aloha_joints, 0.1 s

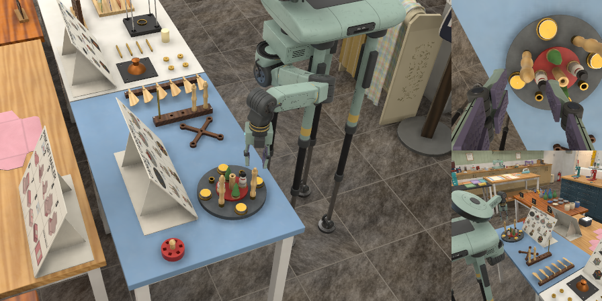R joints -99 112 75 74 72 110 130, 512 473 206, 0 0 -100, 94 -35 0, 44. Torso joints 618. Base. Camera 1093 1553 1430, -29 -66 -70, -93 38 2
[-1.734, 1.953, 1.301, 1.293, 1.254, 1.917, 2.262, 0.36, 0.618, 0.000, 0.000, 0.000]

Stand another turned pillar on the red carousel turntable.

[-1.738, 1.954, 1.297, 1.305, 1.250, 1.917, 2.255, 0.36, 0.618, 0.000, 0.000, 0.000]
